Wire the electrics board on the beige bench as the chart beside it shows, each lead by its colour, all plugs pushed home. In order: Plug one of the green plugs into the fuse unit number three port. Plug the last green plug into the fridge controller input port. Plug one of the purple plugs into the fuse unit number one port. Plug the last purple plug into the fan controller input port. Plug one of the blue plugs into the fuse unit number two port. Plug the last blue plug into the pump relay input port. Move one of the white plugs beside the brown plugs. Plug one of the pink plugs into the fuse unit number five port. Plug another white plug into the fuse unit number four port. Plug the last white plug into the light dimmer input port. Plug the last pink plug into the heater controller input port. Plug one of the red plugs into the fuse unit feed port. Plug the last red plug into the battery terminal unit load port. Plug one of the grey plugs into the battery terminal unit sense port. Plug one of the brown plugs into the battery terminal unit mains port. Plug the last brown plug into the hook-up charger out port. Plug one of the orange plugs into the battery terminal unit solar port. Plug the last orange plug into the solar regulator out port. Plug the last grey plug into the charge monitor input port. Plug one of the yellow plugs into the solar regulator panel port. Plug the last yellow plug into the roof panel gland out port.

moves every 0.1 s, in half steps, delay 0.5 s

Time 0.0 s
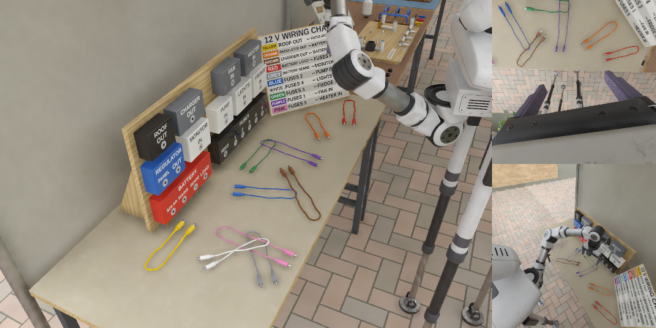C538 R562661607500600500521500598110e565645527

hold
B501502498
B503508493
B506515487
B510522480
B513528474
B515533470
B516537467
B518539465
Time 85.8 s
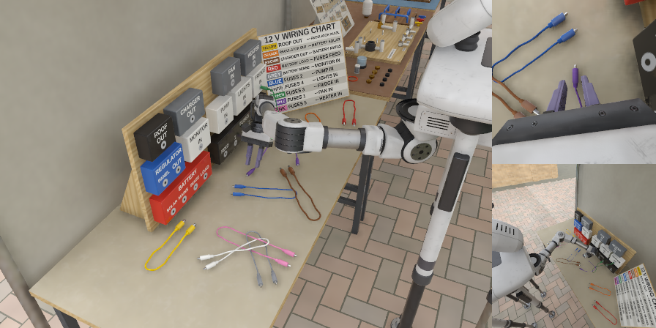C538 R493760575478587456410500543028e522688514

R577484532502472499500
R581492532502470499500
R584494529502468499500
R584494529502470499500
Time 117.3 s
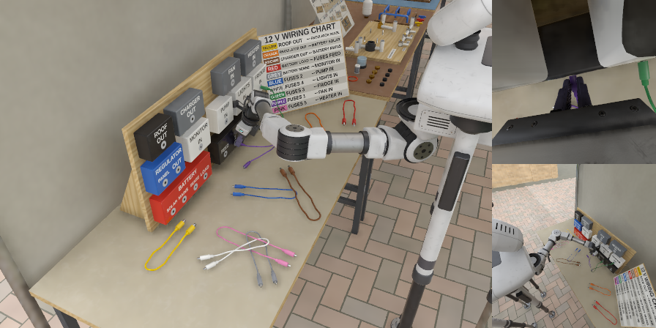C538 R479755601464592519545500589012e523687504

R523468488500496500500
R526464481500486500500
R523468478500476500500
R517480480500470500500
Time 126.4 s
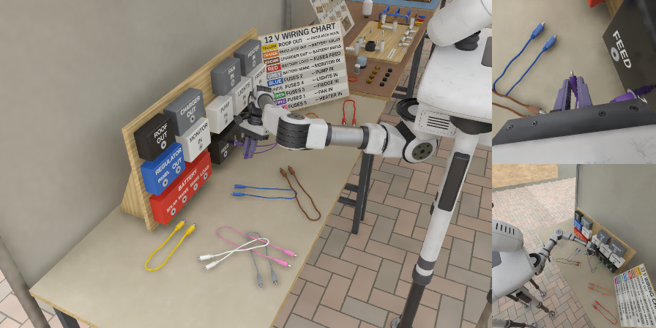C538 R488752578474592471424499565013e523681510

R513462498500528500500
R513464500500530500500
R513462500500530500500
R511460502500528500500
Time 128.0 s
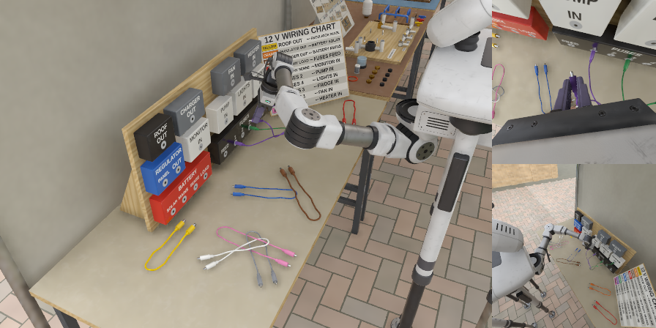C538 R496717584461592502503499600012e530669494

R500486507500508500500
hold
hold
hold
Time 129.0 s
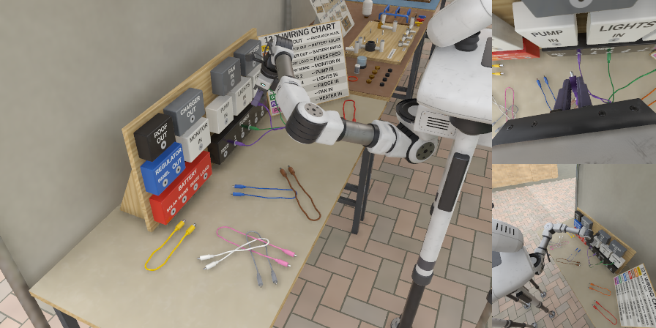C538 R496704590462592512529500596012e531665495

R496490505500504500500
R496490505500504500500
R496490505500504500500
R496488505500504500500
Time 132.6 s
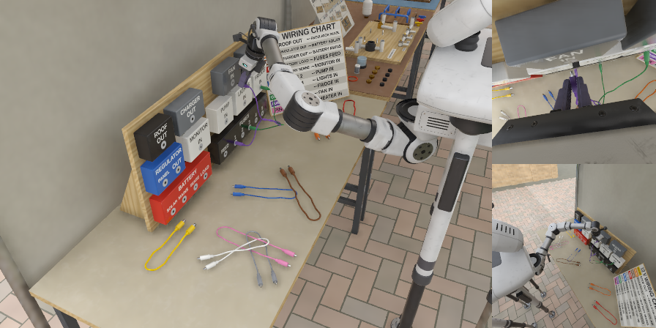C538 R485691600465592518546500589012e529663506

R498500501499500498500
R497500502498500497500
R495502504498500494500
R495502504498500494500
R497502502496500495500
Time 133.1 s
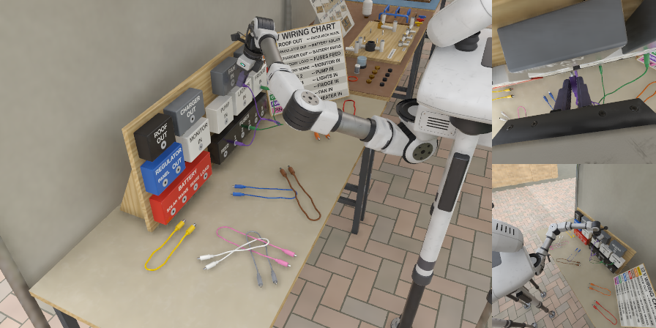C538 R484691601465592518546500589012e529663507

R498500504496498495500
hold
hold
hold
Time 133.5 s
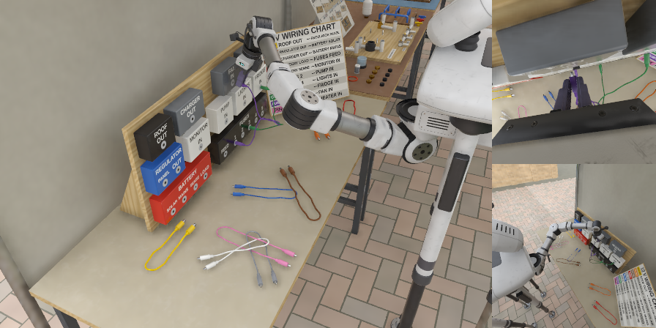C538 R483691601468593517546500589012e529663510

hold
R497500500
hold
R498502501
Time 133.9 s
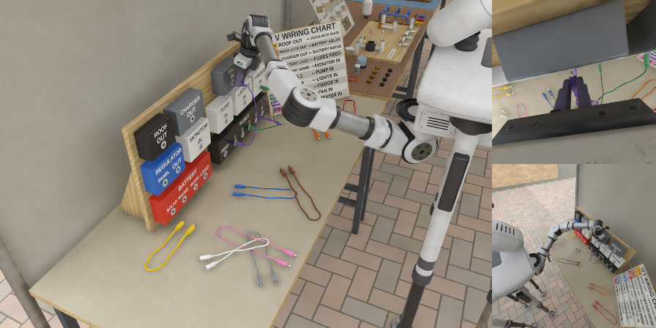C538 R483691602470594515545500589012e529663512

R497500502
R497500502
hold
R498502501
R498502501
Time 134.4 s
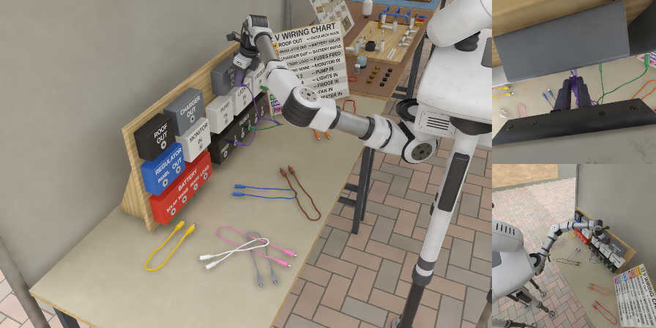C538 R482691602470594515545500589012e529663512

R500502500
hold
hold
hold
hold
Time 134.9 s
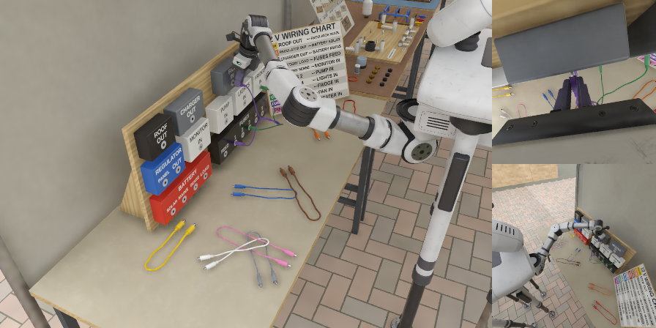C538 R482691602470594515545500589012e529663513

hold
R498502501
R495500504
R492500506
R492500506
R492500506
R492500506
hold
R492500506
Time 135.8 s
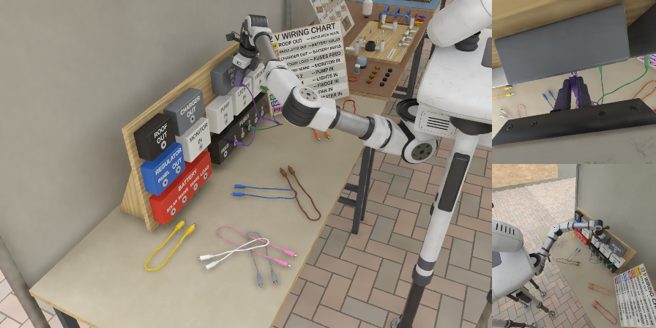C538 R481691602470594515545500589012e529663513

hold
R491500504
R492502506
R492502506
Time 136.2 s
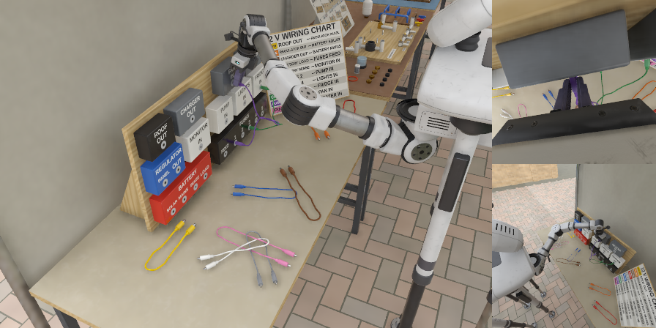C538 R481691603471595514545500589012e529663515

R492502506
hold
R492502506
hold
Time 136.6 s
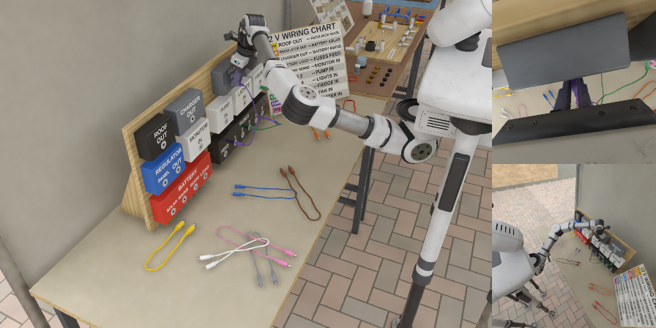C538 R480691603471595514545500589012e529663515

R490502507
hold
hold
R488502507
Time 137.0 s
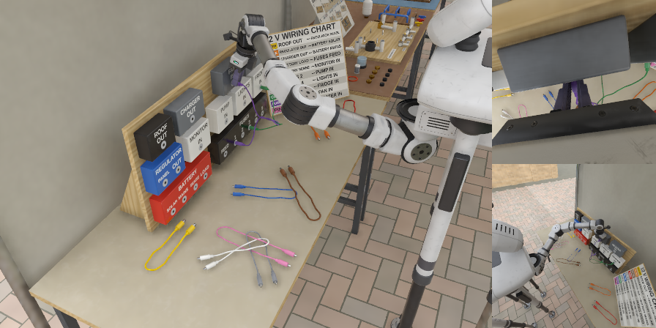C538 R480691603471595514545500589012e529663515

hold
hold
R490502507
R494502505
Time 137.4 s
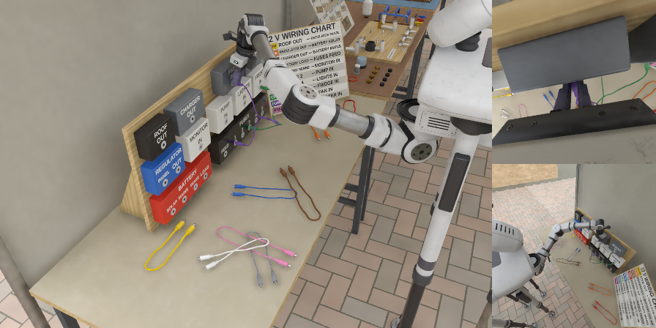C538 R480691603472595514545500589012e529663516

R498502504
R501502502
R504502499
R506502498
hold
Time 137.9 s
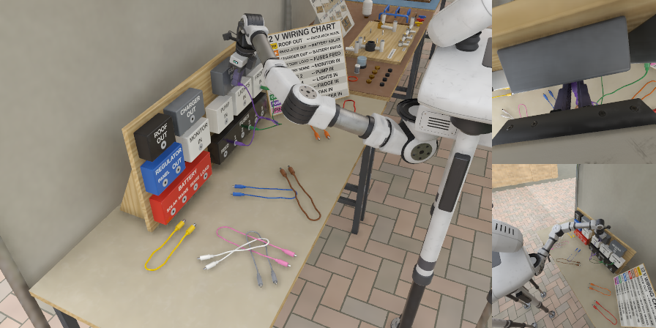C538 R480691603472595514545500589012e529663516

hold
hold
R504500499
hold
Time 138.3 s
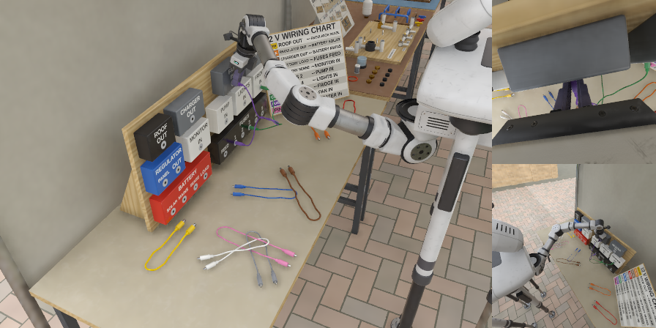C538 R480691603470594515545500589012e529663514

R503500500
hold
hold
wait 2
R503502500499502498516
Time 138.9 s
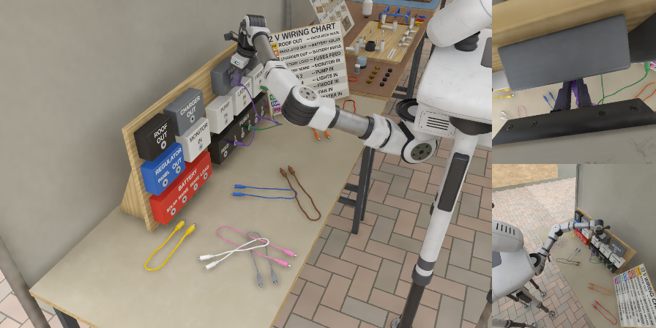C538 R480691603470594515545500589012e529663514

hold
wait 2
R503494498
R511480494
R521470484501500502500
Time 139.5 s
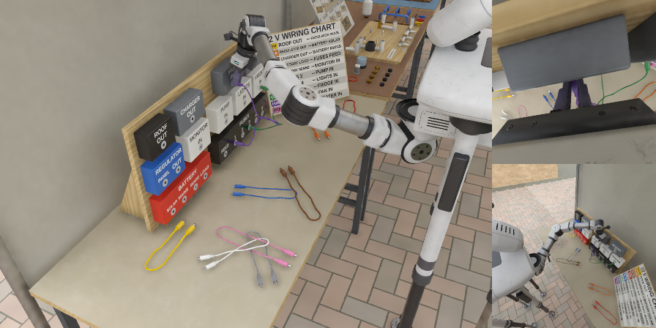C538 R480691603470594515545500589013e529663514

R533466468502500503500
R540474450502500506500
R543490440504502509500
R538512437504504509500
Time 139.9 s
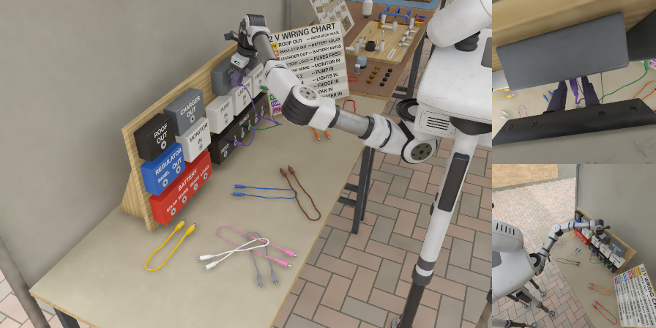C538 R481690603471594515546500589028e529663514

R524536439504506505500
R512554443502508503500
R506564448502510503500
R503566450502510503500
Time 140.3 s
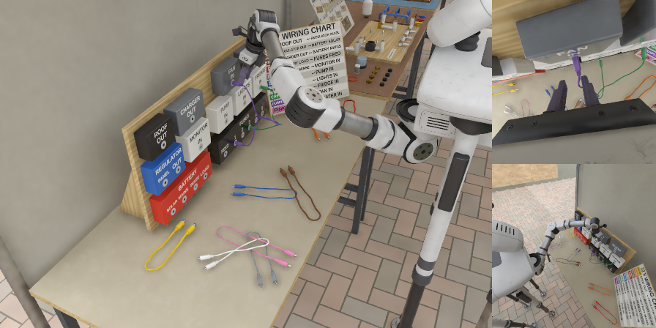C538 R488684595467593517546500589028e531660506

R504564452502510503500
R504562452502510503500
R501562452504510505500
R501562452504510505500
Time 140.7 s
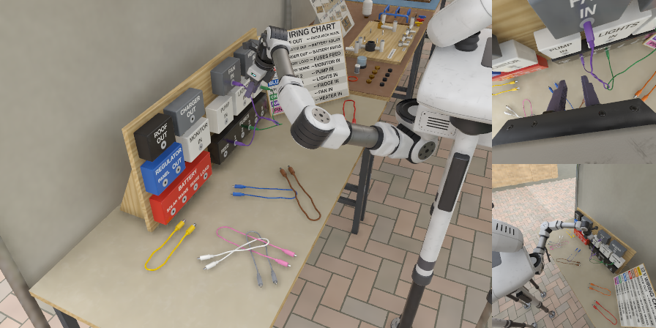C538 R492693582463591521550500587028e533664487

R503560450502510503500
R505556454502510503500
R504544462501508502500
R502530476501504502500
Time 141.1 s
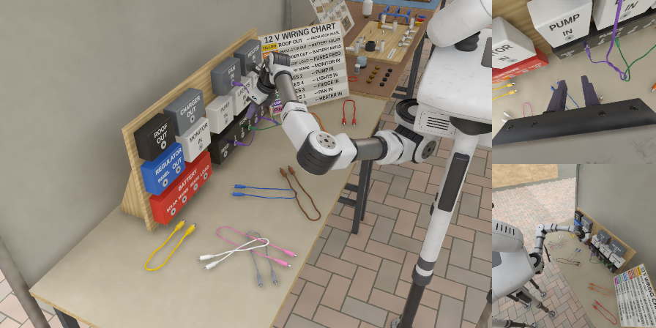C538 R493706572462589526556500583028e536674473

hold
R500504497
hold
hold
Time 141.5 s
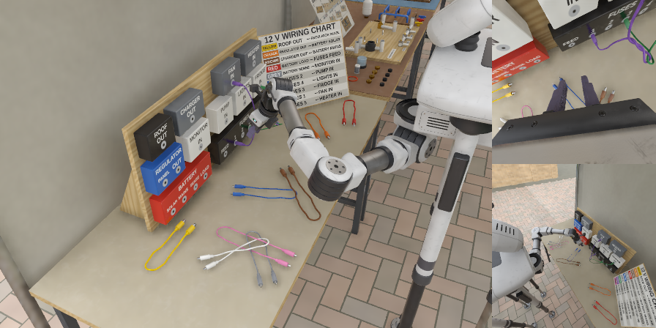C538 R494719562462587531562500578028e542685460

R495514496500494500500
R490532493500488500500
R484550489501480502500e499524498
R479562486501472502500
R476568485501470502500
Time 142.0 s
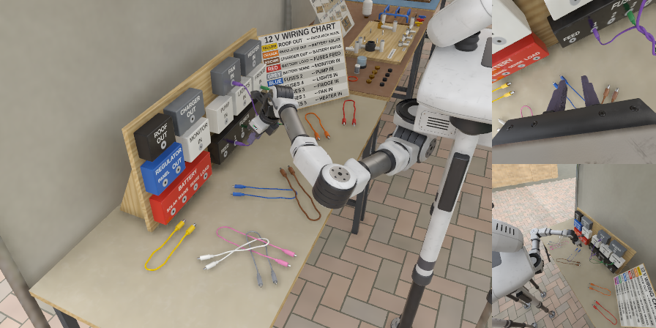C538 R494722559462587531563500577028e545688457

R475568486501470502500
R475570486500470503500
R475570486500470503500
R478570487500470503500
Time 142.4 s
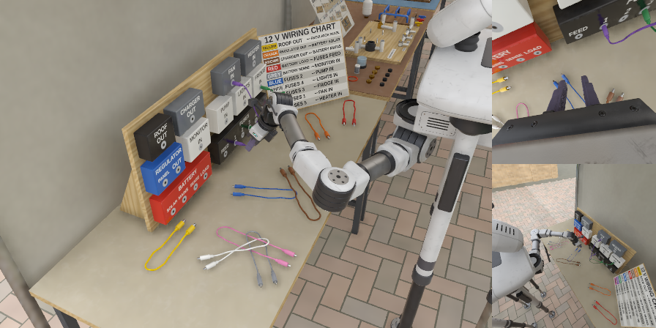C538 R491730558458586527554500584028e545691457

R478568487500472500500e489544516
R480554487500478500500
R487538490500484503500
R492520493500490503500
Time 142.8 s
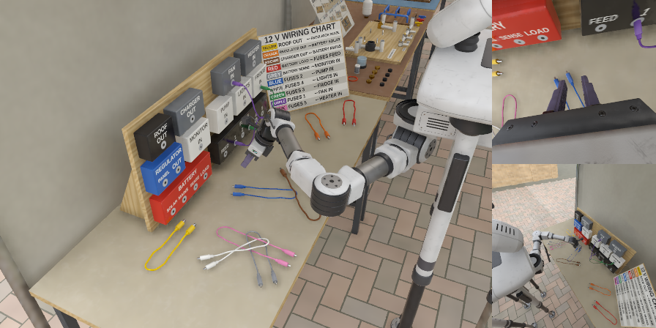C538 R486745555452586517534500594028e543696458

hold
R500500500
hold
R500500500
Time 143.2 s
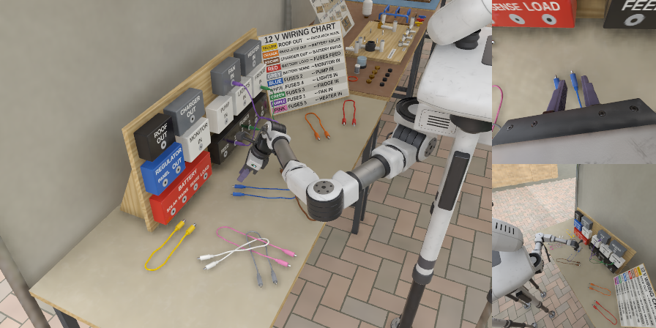C538 R481758552449585508515500599028e541704462

R498504501
R496508501
R496508501
R496508501
R494510502
R495512504
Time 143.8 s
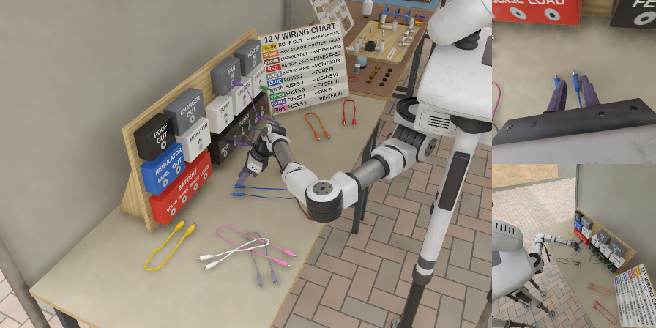C538 R480759551448585506513500599028e540705462

R497512502
R498510501
R500510500
R501510502
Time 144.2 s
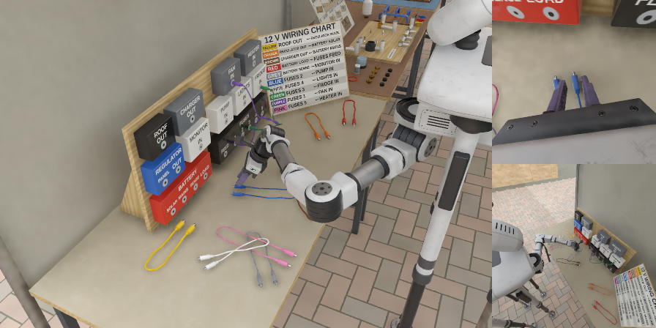C538 R479761552448585507513500599028e540706463

R500510500
R500510500
R500508500
R500506500
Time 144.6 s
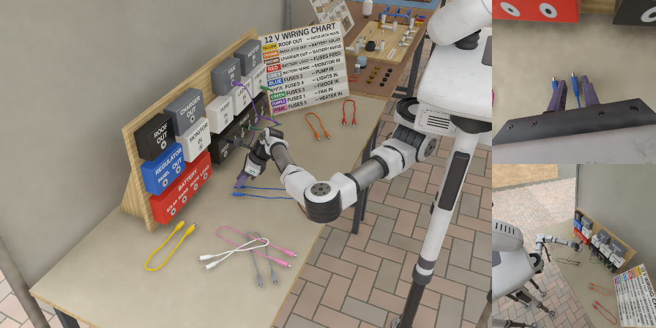C538 R479763552448585506513500599028e540707463

R500504500
hold
R500502500
R500504500
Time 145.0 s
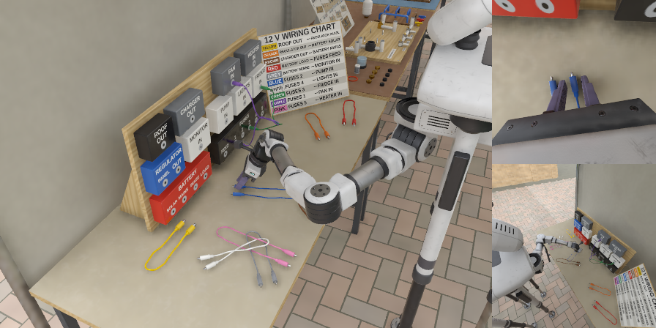C538 R479766552448585507513500599028e540708463

hold
R500502500
R499502498
hold
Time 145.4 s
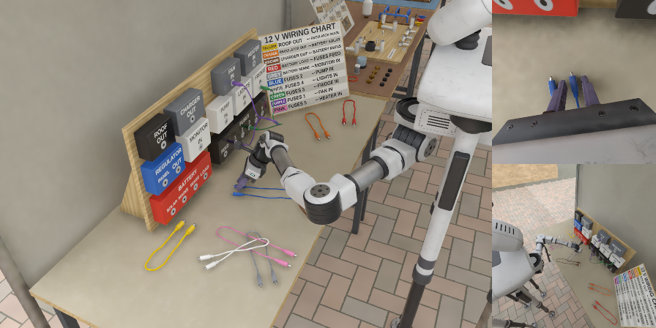C538 R479767552448585507513500599028e540709464

R500502500
hold
R503502500
hold
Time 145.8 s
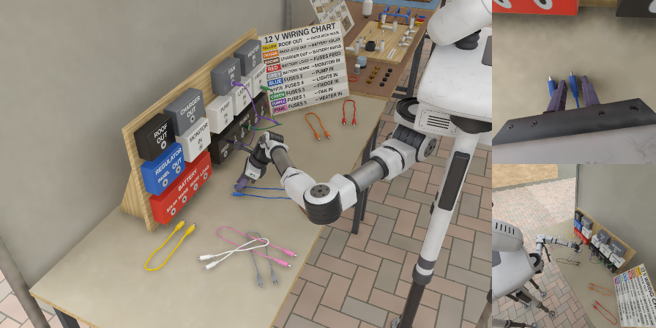C538 R479767552448585507513500599028e540709464

R500500500
hold
hold
hold
R500500500
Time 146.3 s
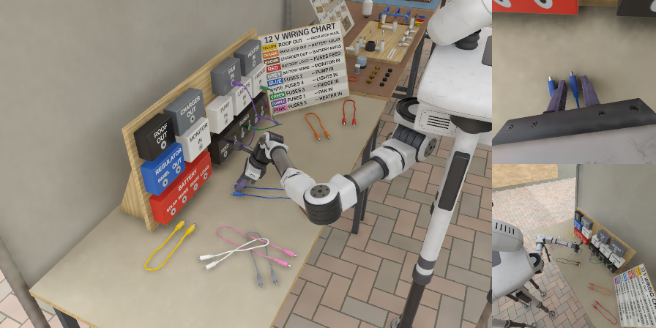C538 R479768552448585507513500599028e540709464

hold
R500500500500500500472
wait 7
R506488501503500500500
R512474503504502499500
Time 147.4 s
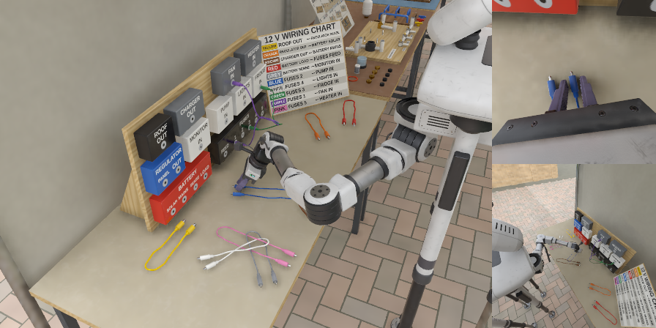C538 R479768552448585507513500599016e540709464

R519458506506506498500
R523450510509508498500
R531458524513510498500
R542472539518512497500
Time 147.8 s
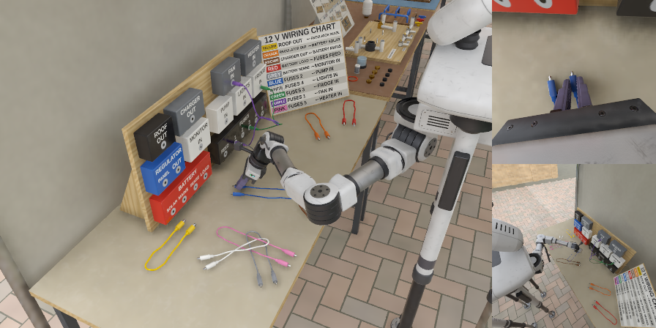C538 R479767552448585507513499599012e540709463

R548484547519514496500e510522493
R549488548519514496500
R549492548519514496500
R548494547519514496500
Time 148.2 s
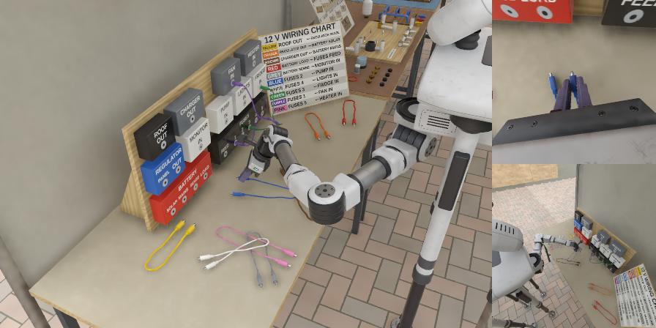C538 R483758554449585514517494598012e542706460

R548492547520514493500
R548494547518514494500e507530502
R540500553515512494500
R530504560512512496500
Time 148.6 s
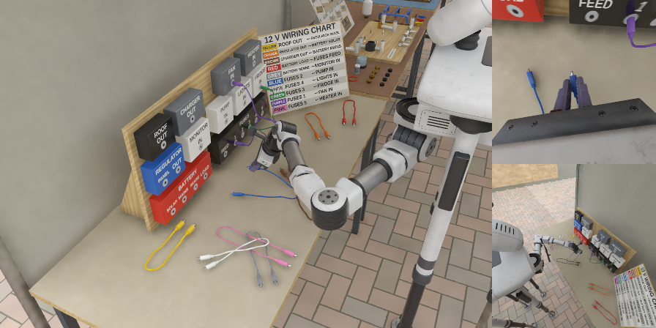C538 R494755564454583530526480594012e543709459

R524506565509510496500
R520504563509510496500
R517502550508508497500
R512502536506506498500e488518521
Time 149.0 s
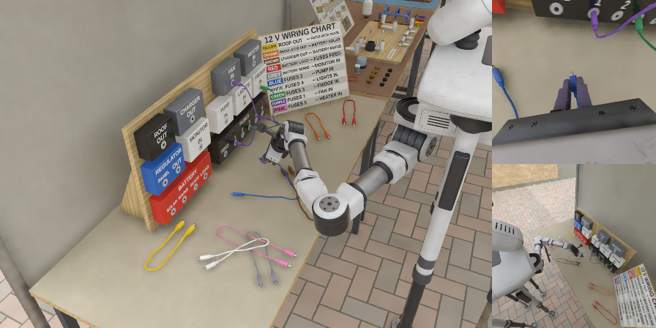C538 R504753574461580546534466588012e545714459

R507502520
hold
hold
hold
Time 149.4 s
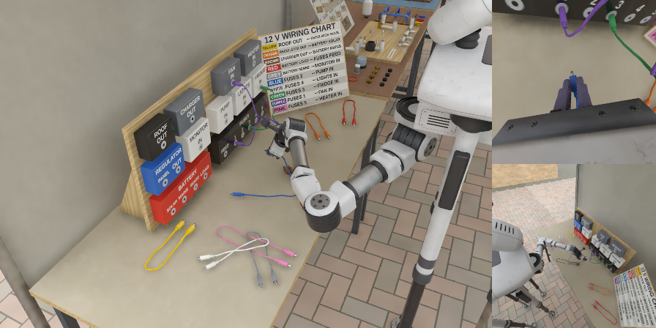C538 R509754587468578554540459582012e541718466

hold
R497500502
R493498508
R492498509
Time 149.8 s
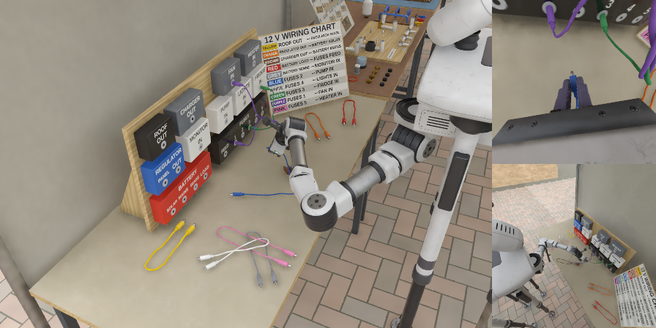C538 R510755591469577556541457581012e539720469

R492500509
R492500509
R492500509
R492500509
R492500509
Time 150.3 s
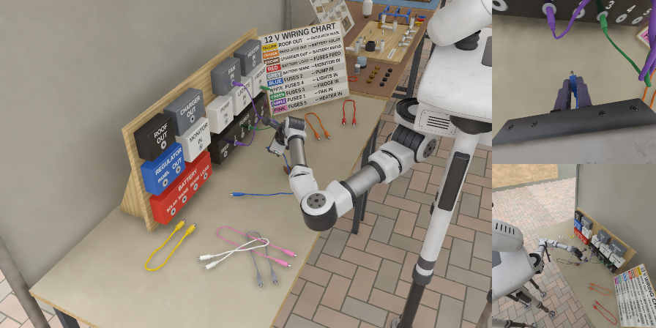C538 R509754592469577556541457581012e538720470

R493500508
R493500508
R492500509
R492500509
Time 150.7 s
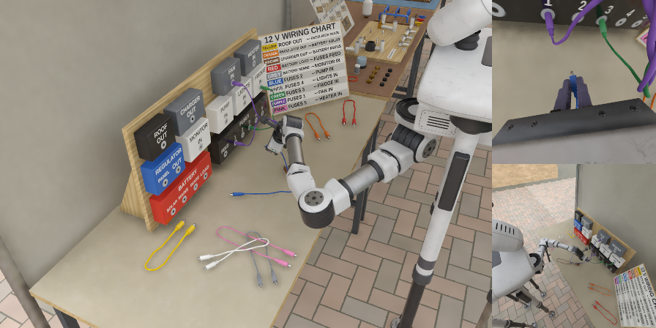C538 R508754593469577556541457581012e537720471

R492500509
R494500509
R494500509
R492500509
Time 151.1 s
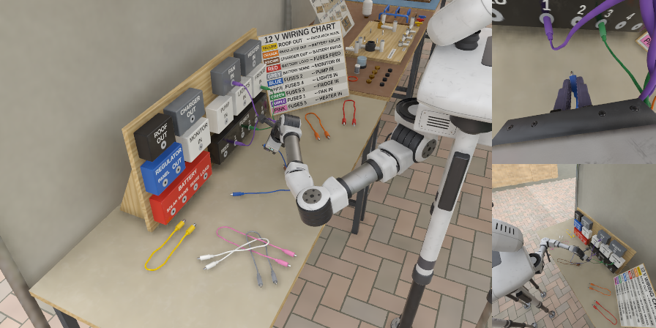C538 R506754595469577556541457581012e536720473

R492500509
R493500508
R493498508
R492498509
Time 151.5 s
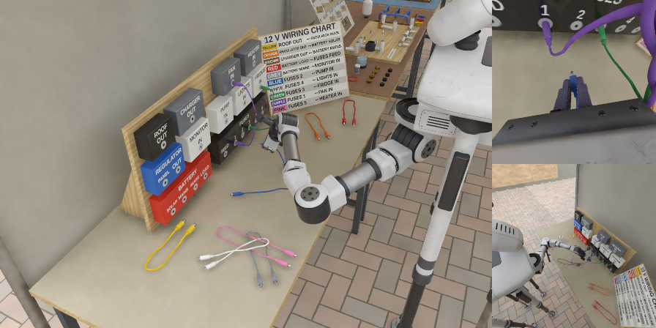C538 R505755597469577556541457581012e534719476

R492500509
R492500509
R492498509
R492498509
